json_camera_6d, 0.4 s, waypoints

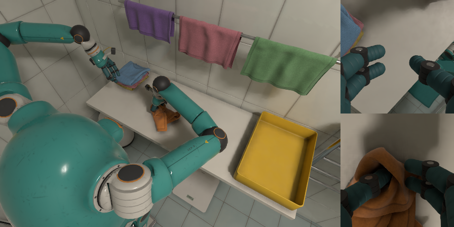R -62 -41 998, -11 32 94, 57 -75 32, 16, tips 0 -17 145, 12 16 146, -12 16 146. L -265 -175 932, 39 58 71, 13 73 -67, 27, tips 0 23 146, 12 -22 147, -12 -22 147. Base. Camera 1667, -2 -61 -79
{"right": {"position": [-0.062, -0.041, 0.998], "rotation": [-0.812, -0.576, 0.096, 0.573, -0.753, 0.323], "gripper": 0.016, "thumb": [0.000, -0.017, 0.145], "index": [0.012, 0.016, 0.146], "middle": [-0.012, 0.016, 0.146]}, "left": {"position": [-0.265, -0.175, 0.932], "rotation": [0.910, -0.358, -0.207, 0.133, 0.728, -0.672], "gripper": 0.027, "thumb": [0.000, 0.023, 0.146], "index": [0.012, -0.022, 0.147], "middle": [-0.012, -0.022, 0.147]}, "base": [0.000, 0.000, 0.000]}

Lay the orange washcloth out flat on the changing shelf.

{"right": {"position": [-0.037, -0.065, 0.925], "rotation": [-0.766, -0.625, 0.153, 0.637, -0.704, 0.314], "gripper": 0.044, "thumb": [0.000, -0.030, 0.145], "index": [0.012, 0.029, 0.147], "middle": [-0.012, 0.029, 0.147]}, "left": {"position": [-0.265, -0.175, 0.932], "rotation": [0.910, -0.358, -0.208, 0.133, 0.728, -0.672], "gripper": 0.028, "thumb": [0.000, 0.024, 0.145], "index": [0.012, -0.023, 0.146], "middle": [-0.012, -0.022, 0.147]}, "base": [0.000, 0.000, 0.000]}
